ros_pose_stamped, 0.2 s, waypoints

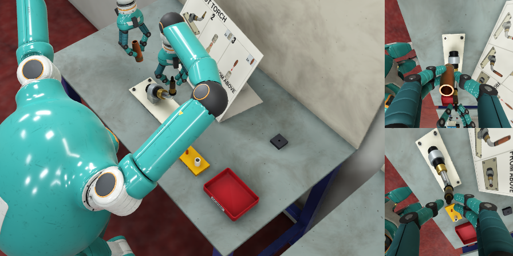R 444 72 1015, -1 0 -100, 95 -33 0, 18, tips 0 -18 145, 12 17 146, -12 17 146. L 414 243 1026, 0 -26 -97, 100 0 0, 14, tips 0 16 144, 12 -13 146, -12 -16 146. Base. Camera -132 -826 2233, 35 47 -81, 82 -57 2
right_pose: {position: {x: 0.4437, y: 0.0724, z: 1.0154}, orientation: {x: -0.814, y: -0.581, z: 0.003, w: 0.000}}
right_gripper: {position: 0.0179}
right_thumb: {thumb_x: 0.0000, thumb_y: -0.0181, thumb_z: 0.1452}
right_index: {index_x: 0.0115, index_y: 0.0172, index_z: 0.1462}
right_middle: {middle_x: -0.0115, middle_y: 0.0165, middle_z: 0.1465}
left_pose: {position: {x: 0.4136, y: 0.2425, z: 1.0262}, orientation: {x: 0.701, y: 0.701, z: -0.092, w: 0.091}}
left_gripper: {position: 0.0135}
left_thumb: {thumb_x: 0.0000, thumb_y: 0.0162, thumb_z: 0.1444}
left_index: {index_x: 0.0115, index_y: -0.0128, index_z: 0.1458}
left_middle: {middle_x: -0.0115, middle_y: -0.0160, middle_z: 0.1462}
base: {forward: 0.0000, left: 0.0000, turn_left: 0.000}

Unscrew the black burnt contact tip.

right_pose: {position: {x: 0.4424, y: 0.0743, z: 1.0164}, orientation: {x: -0.903, y: -0.430, z: -0.001, w: -0.001}}
right_gripper: {position: 0.0176}
right_thumb: {thumb_x: 0.0000, thumb_y: -0.0189, thumb_z: 0.1451}
right_index: {index_x: 0.0115, index_y: 0.0173, index_z: 0.1462}
right_middle: {middle_x: -0.0115, middle_y: 0.0169, middle_z: 0.1459}
left_pose: {position: {x: 0.4137, y: 0.2426, z: 1.0272}, orientation: {x: 0.701, y: 0.701, z: -0.092, w: 0.092}}
left_gripper: {position: 0.0001}
left_thumb: {thumb_x: 0.0000, thumb_y: -0.0130, thumb_z: 0.1284}
left_index: {index_x: 0.0115, index_y: 0.0099, index_z: 0.1340}
left_middle: {middle_x: -0.0115, middle_y: 0.0139, middle_z: 0.1303}
base: {forward: 0.0001, left: 0.0000, turn_left: 0.000}
